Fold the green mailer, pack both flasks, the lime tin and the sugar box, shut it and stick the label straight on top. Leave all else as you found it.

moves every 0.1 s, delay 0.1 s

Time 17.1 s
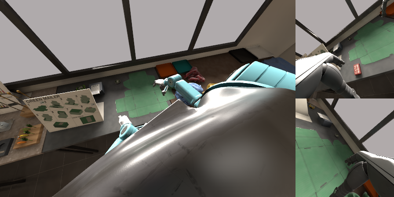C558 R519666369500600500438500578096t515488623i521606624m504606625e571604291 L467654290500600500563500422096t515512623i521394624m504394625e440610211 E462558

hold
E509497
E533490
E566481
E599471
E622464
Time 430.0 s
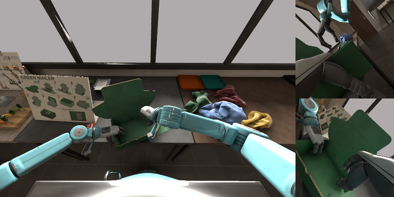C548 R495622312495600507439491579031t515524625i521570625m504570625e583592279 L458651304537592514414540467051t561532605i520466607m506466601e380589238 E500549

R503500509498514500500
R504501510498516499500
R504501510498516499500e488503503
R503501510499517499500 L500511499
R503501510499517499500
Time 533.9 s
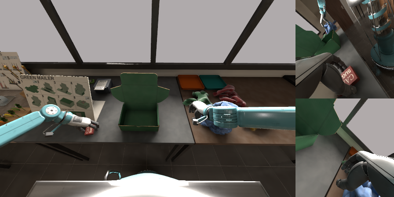C548 R561624323500600509500491600032t515523624i521570625m504570625e622547268 L407649311500600500402500482057t515491625i521419625m504419625e371572247 E500549

Lt500496500i500505500m500505500
Li500505500m500505500
Lt500496500i500505500m500505500
Lt500495500i500505500m500505500
Lt500499500i500501500m500501500
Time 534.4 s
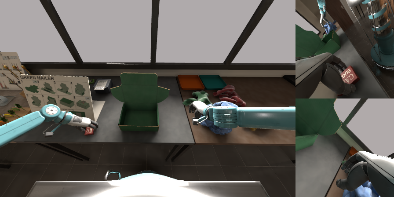C548 R561624323500600509500491600032t515523624i521570625m504570625e622547268 L407649311500600500402500482046t516487625i521426626m504426625e371572247 E500549

Lt500494499i500503499m500501499
Lt500489499i500506499m500502499
Lt500485498i500508498m500504498
Lt501487498
Lt501485498i499510498m500506499
hold
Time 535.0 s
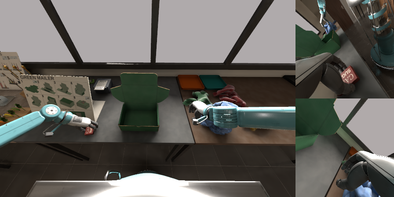C548 R561624323500600509500491600032t515523624i521570625m504570625e622547268 L407649311500600500402500482043t515486624i521428625m504427625e371572247 E500549

hold
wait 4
L503487498
L508474497
L515469500
L521472503499501500500
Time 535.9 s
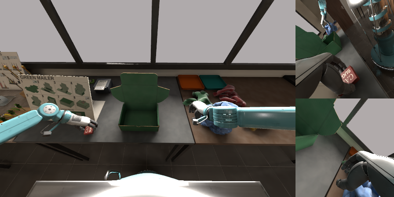C548 R561624323500600509500491600032t515523624i521570625m504570625e622547268 L410642310500600501402500481043t515486624i521428625m504427625e369568245 E500549

L524475506499502500500
L525477507
L525478507500501500500
L525480507500501500500
L528485509500502500500
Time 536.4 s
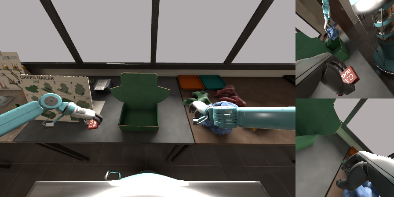C548 R561624323500600509500491600032t515523624i521570625m504570625e622547268 L422629314499600500401499484043t515486624i521428625m504427625e370568250 E500549

L531490511500502499500
L532493512500502499500
L532493512e514508522
L533493512500501500500
L533492512501502500500
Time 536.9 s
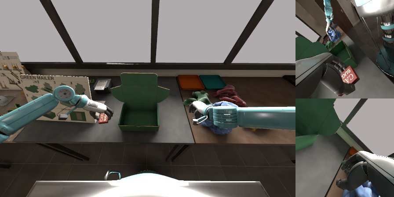C548 R561624323500600509500491600032t515523624i521570625m504570625e622547268 L437625319500600500401500487043t515486624i521428625m504427626e375572259 E500549

L532492512
L530494513500502500500
L530498513500502500500
L530502513500502500500
L531504513500502500500
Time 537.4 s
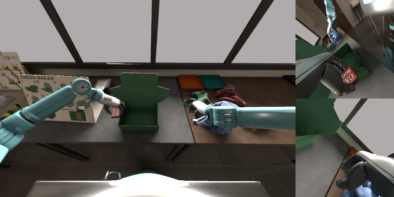C548 R561624323500600509500491600032t515523624i521570625m504570625e622547268 L455622326500600500400500490043t515486624i521428625m504427626e388577273 E500549

L531503513501502500500
L531503513501502500500
L530505512500502500500
L523514509
L514525506501501499500
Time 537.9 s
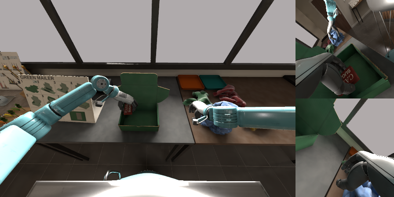C548 R561624323500600509500491600032t515523624i521570625m504570625e622547268 L470624333499600500400499494043t515486624i521428625m504427626e399580281 E500549

L507533502
L504535502
L502534501
L500531501
L499522500
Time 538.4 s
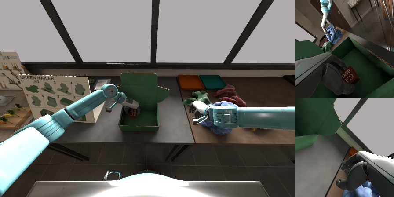C548 R561624323500600509500491600032t515523624i521570625m504570625e622547268 L474640334500600500400500495043t515486624i521428625m504427626e406586281 E500549

L499513500
L500508499
L500507499
L500504500500500501500
hold
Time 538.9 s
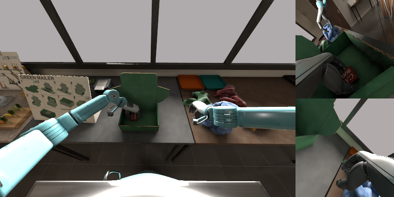C548 R561624323500600509500491600032t515523624i521570625m504570625e622547268 L474648334500600500400500495043t515486624i521428625m504427625e409588279 E500549

hold
hold
L500500500
L501501500
hold
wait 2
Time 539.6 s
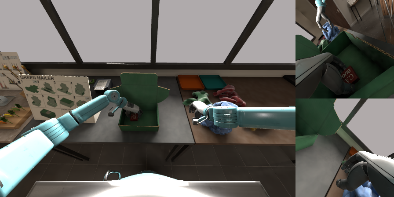C548 R561624323500600509500491600032t515523624i521570625m504570625e622547268 L474648334500600500400500495044t515487624i521428625m504428625e409588280 E500549

Lt500493499i500505499m500503499
Lt500499500i500500501m500501500
L500501500t500501500i500499500m500499500
Lt500501500i500498500m500498500
Lt500501500i500497500m500497500
Lt500502500i500496500m500496500
Lt500507500i500488500m500488500
Lt500506500i500486500m500487500
Lt500502500i500486500m500488500
Lt500498500i500491499m501492499
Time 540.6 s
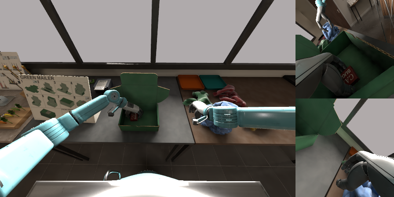C548 R561624323500600509500491600032t515523624i521570625m504570625e622547268 L474648334500600500400500495061t515493625i521418625m504417625e409589280 E500549

Li500499500
Li500504500
Lt500498500i500502501m500498501
Lt500493500i500505501m500503501
Lt501488499i500507500m499506500
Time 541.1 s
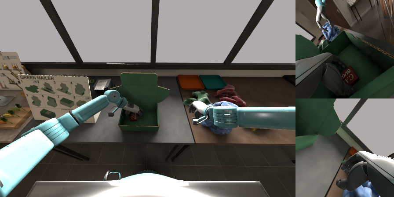C548 R561624323500600509500491600032t515523624i521570625m504570625e622547268 L474648334500600500400500495066t515491625i521412625m505409625e409589280 E500549

Lt501487499i500508500m500507500
Lt500490499i500509499m500506500
L499499499t499509501i501499500m500501501
L500489499t499513501i501497500
L501476498t499514500m500499500e491489504
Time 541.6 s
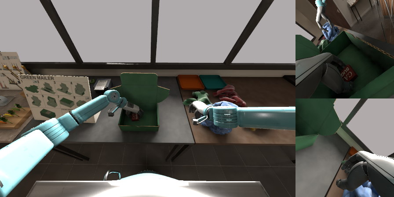C548 R561624323500600509500491600032t515523624i521570625m504570625e622547268 L474648334500600500400500495048t515481624i521419625m504417625e409588279 E500549

L501468499t500505500i500498500
L499468499
L499470498499497499500t500498500
L499471497499494500500
L498472495500492500500t500499500
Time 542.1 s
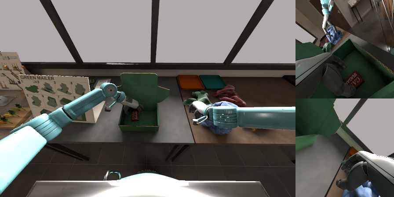C548 R561624323500600509500491600032t515523624i521570625m504570625e622547268 L474632333500600500400500492061t515492625i521415626m504416625e402582281 E500549

L497474494500492500500
L497482493500489500500
L497489494500486500500
L496494493500484499500
L497495494500484499500
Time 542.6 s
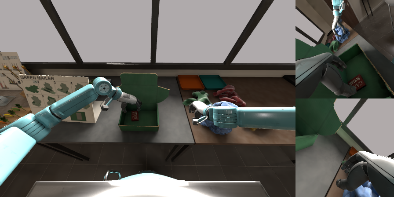C548 R561624323500600509500491600032t515523624i521570625m504570625e622547268 L473622330500600500404500471061t515491625i521415626m504416625e396581277 E500549

L497495493500484500500
L497495493499484500500
L496495494499483500500
L497496494500483500500
L496496495500484500500
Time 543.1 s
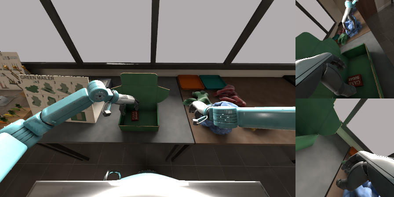C548 R561624323500600509500491600032t515523624i521570625m504570625e622547268 L471620327500600500415500447061t515491625i521415626m504416625e392581274 E500549

L495495495500484500500
L495495494500484500500
L496495493500484500500
L497495493500484500500
L497494493500484500500
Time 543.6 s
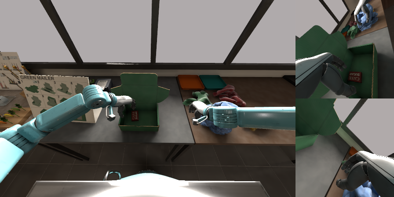C548 R561624323500600509500491600032t515523624i521570625m504570625e622547268 L469617324500600500435500424061t515491625i521415626m504416625e391583270 E500549

L497495493500484500500
L497496493500484501500
L498497495500489501500
hold
hold
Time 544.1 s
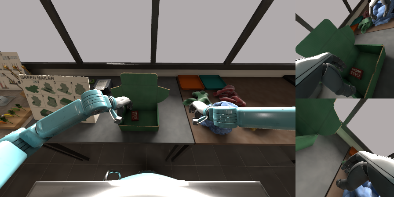C548 R561624323500600509500491600032t515523624i521570625m504570625e622547268 L467615320500600500458500409061t515491625i521415626m504416625e393586269 E500549

hold
Le495491505
Le489479510
Le487471513
L500500500e488468514
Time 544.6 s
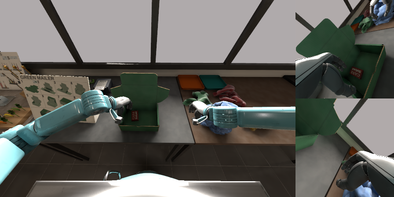C548 R561624323500600509500491600032t515523624i521570625m504570625e622547268 L467615320499600500458500409061t515491625i521415626m504416625e391582271 E500549

Le490468514
Le492468513
Le494469512
Le496469511
Le498469511
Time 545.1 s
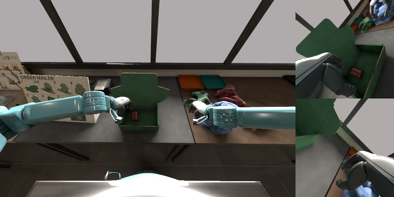C548 R561624323500600509500491600032t515523624i521570625m504570625e622546268 L467615320500600500458500409061t515491625i521415626m504416625e386563279 E500549

Le500469511
Le502469510
Le504468510
Le506468510
Le508468510
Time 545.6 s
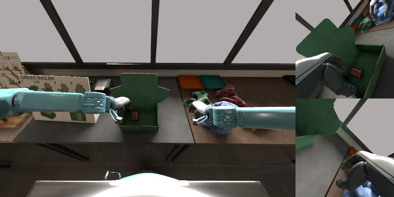C548 R561624323500600509500491600032t515523624i521570625m504570625e622547268 L467615320500600500458500409061t515491625i521415626m504416625e387547285 E500549

Le507474508
hold
hold
hold
hold
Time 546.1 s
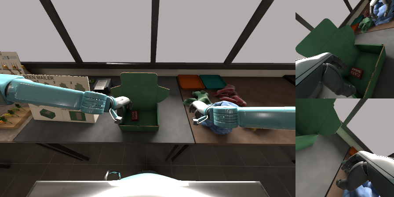C548 R561623323500600509500491600032t515523624i521570625m504570625e622546268 L467614320500600500458500409061t515491625i521415626m504416625e389539287 E500549

hold
R500496501e502505494 L500497500e496507495
R500488501e504510486 L499489500e491517489
R500480500e504508482 L499481499e490519485
R500476499e502503483 L499476499e493515485
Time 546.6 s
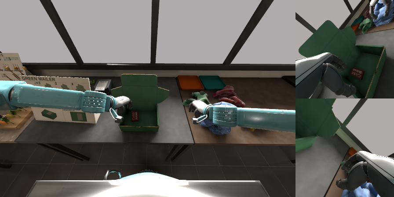C548 R561623324500600509500491600032t515523624i521570625m504570625e623554264 L467614321500600500458500409061t515491625i521415626m504416625e386549284 E500549

R501472500e501498484 L500472500e496509486
R501475500e500497487 L500476500e499506487
R500479500e498498488 L500479500e501506488
R499484500e496500489 L500484501e503508487
R500491501e496506489 L500491501e504513488
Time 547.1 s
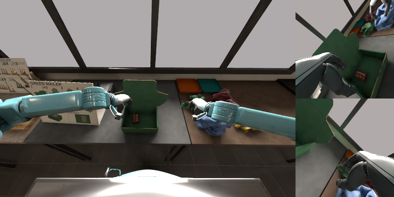C548 R561622326500600509500491600032t515523624i521570625m504570625e623563261 L467613323500600500458500409061t515491625i521415626m504416625e386563281 E500549

L500498500
R500501500
Le500503499
hold
hold
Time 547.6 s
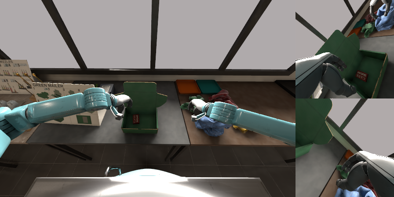C548 R561624327500600509500491600032t515523624i521570625m504570625e622568258 L467615324500600500458500409061t515491625i521415626m504416625e387569278 E500549

R500496500e499504496 L501496500e501503497
R500489500e497503492 L501489500e503504493
R500481499e495498491 L500481500e505500491
R499475499e495494491 L499475499e505495491
R500472500e495492492 L500472500e506493493
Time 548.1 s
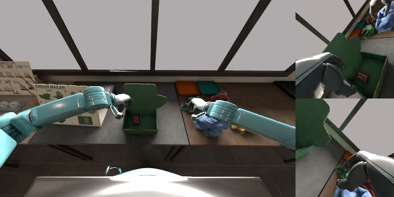C548 R561623328500600509500491600032t515523624i521570625m504570625e621573257 L467614325500600500458500409061t515491625i521415626m504416625e388575276 E500549

R500476500e495491493 L500476500e506491494
R500479500e494491494 L500479501e506491494
R500481500e493493493 L500481500e506493493
R500485501e492496492 L500486500e507495491
Re492503492 Le506501492
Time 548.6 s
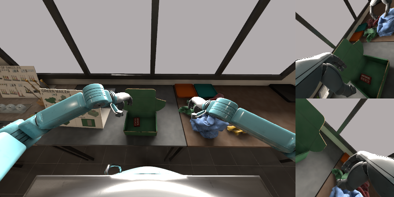C548 R561622329500600509500491600032t515523624i521570625m504570625e618580254 L467613326500600500458500409061t515491625i521415626m504416625e391582274 E500549

R500500500
hold
hold
hold
B500500499
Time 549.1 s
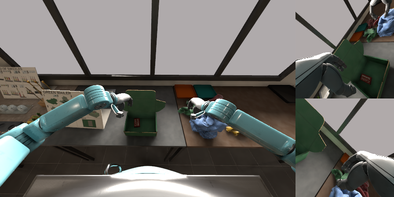C548 R561624329500600509500491600032t515523624i521570625m504570625e616583252 L467615326500600500458500409061t515491625i521415626m504416625e393585272 E500549

R500499500 B500503495
B500508486
B500513476
B500519467
B500524459
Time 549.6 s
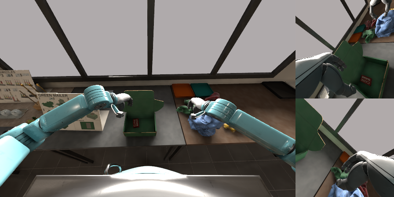C548 R561624329500600509500491600032t515523624i521570625m504570625e617583254 L467615326500600500458500409061t515491625i521415626m504416625e393585271 E500549

B500528451
B500531443
B500534437
B501538432
B502541427
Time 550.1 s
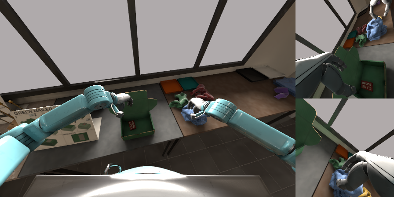C548 R561624329500600509500491600032t515523624i521570625m504570625e617583256 L467615326499600500458500409061t515491625i521415626m504416625e394585270 E500549

B502542424
B501543422
B501544420
B502544420
B502544421
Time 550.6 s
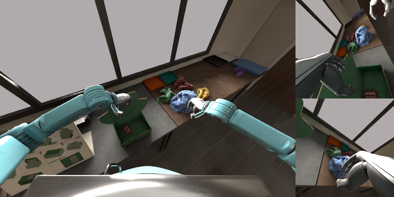C548 R561624329500600509500491600032t515523624i521570625m504570625e617583256 L467615326499600500458500409061t515491625i521415626m504416625e394585269 E500549

B501542424
B501540427
B501538432
B501535437
B501532443
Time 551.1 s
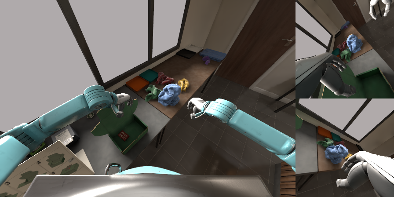C548 R561624329500600509500491600032t515523624i521570625m504570625e616583252 L467615326500600500458500409061t515491625i521415626m504416625e393585273 E500549

B500528450
B500523458
B500518467
B500513476
B500508485
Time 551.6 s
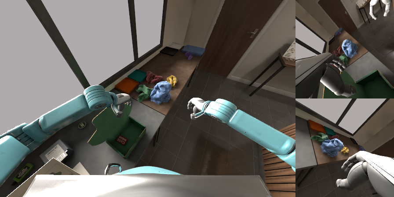C548 R561624329500600509500491600032t515523624i521570625m504570625e616583252 L467615326500600500458500409061t515491625i521415626m504416625e393585272 E500549

B500503494
hold
hold
E507500
E529500
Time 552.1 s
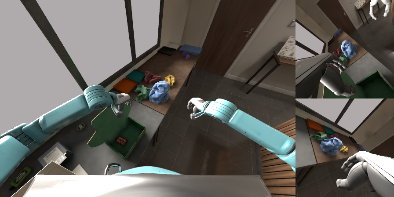C548 R561624329500600509501491600032t515523624i521570625m504570625e616583252 L467615326500600500458500409061t515491625i521415626m504416625e393585273 E500549

E560500
E594500
E620500
E634500
E635500
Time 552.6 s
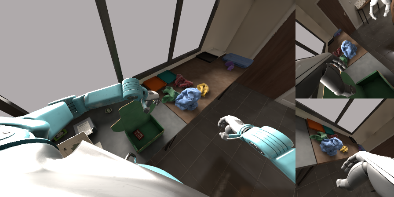C548 R602624286504600508548491587032t515523624i521570625m504570625e613583192 L518615329500600500420500440061t515491625i521415626m504416625e427585317 E529549

E621500
E595500
E560500
hold
hold
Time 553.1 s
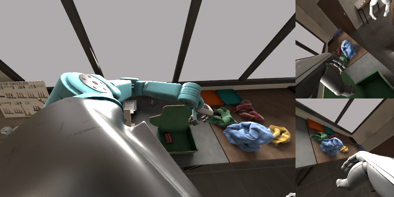C548 R617624231508600505583491555032t515523624i521570625m504570625e584583142 L563615308500600500401500485061t515491625i521415626m504416625e477585339 E557549

hold
hold
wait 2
L490487506500498500500t500502500i500498500m500497500
L481474512500496500500t500508500i500492500m500492500
L477471516500495500500t500509500i500491500m500491500
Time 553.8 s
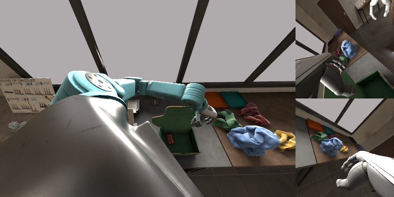C548 R617624230508600505584491554032t515523624i521570625m504570625e582583141 L561611308500600500401500484062t515492625i521414626m504414625e475582342 E557549

L476476519500494500500
L476486525500492500500
L476495530500491501500
L476500532499491501500
L477501533500491500500
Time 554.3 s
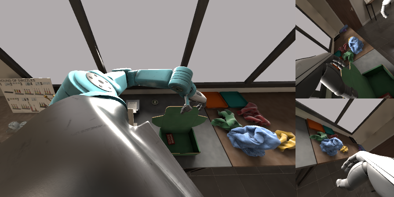C548 R617624230508600505584491554032t515523624i521570625m504570625e582583141 L549603319500600500404500473079t515500625i521406626m504407625e464576346 E557549

L478500533500490500500
L479500533500490500500
L481508532500491500500
L483518531500492500500
L484524530500492500500
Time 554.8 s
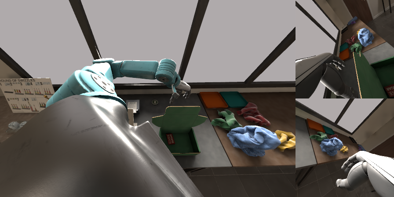C548 R617624230508600505584491554032t515523624i521570625m504570625e582583141 L538604336500600500410500457079t515500625i521406626m504406625e446565348 E557549

L484525528500492500500
L484526528500492500500
L484526528500492500500
L484527528501492500500
L484526528501492500500
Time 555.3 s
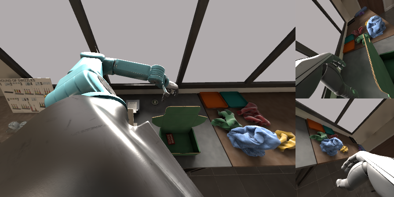C548 R617624230508600505584491554032t515523624i521570625m504570625e582583141 L528619353500600500418500443079t515500625i521406626m504406625e436558346 E557549

L485526528500492500500
L486526529500493500500
L486526529500493500500
L487525528500492500500
L488526527501492500500
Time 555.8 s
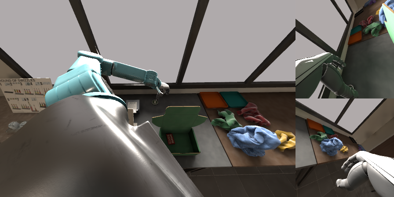C548 R617624230508600505584491554032t515523624i521570625m504570625e582583141 L521631367500600499426500433079t515500625i521406626m504406625e434558345 E557549

L489528526501492500500
L492532524500492500500e508519497
L495534522500492500500
L496533522501492500500
L496532521501491500500
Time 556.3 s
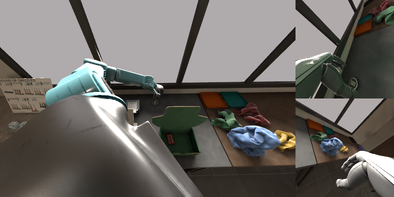C548 R617624230508600505584491554032t515523624i521570625m504570625e582583141 L516649381500600499437500422079t515500625i521406626m504406625e438570343 E557549

L496533520500491500500
L496535520500492500500
L495535521501492500500
L495531520501492500500
L496519512
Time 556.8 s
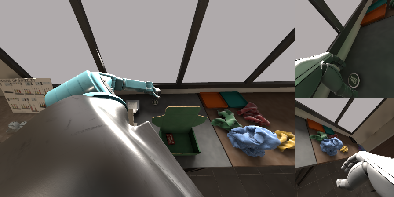C548 R617624230508600505584491554032t515523624i521570625m504570625e582583141 L514665391500600499449499414079t515500625i521406626m504406625e446581340 E557549

hold
hold
hold
hold
L500500501
